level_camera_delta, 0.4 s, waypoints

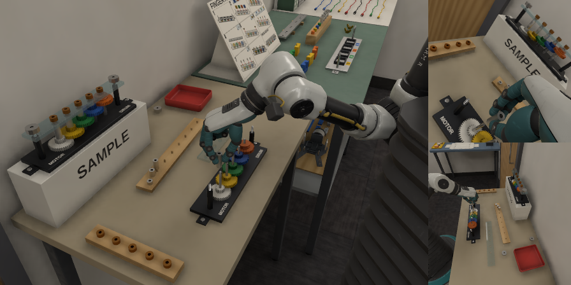R 13 493 620, -7 100 -3, -100 -7 6, 4, tips 15 36 124, 24 55 125, 6 56 125, -10 43 56, -22 42 51. Base. Camera 608, 0 59 81, 100 0 0

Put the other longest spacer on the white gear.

R503507494500500500496t501510496i499494498m500495497r499500500l501499501 B500500500
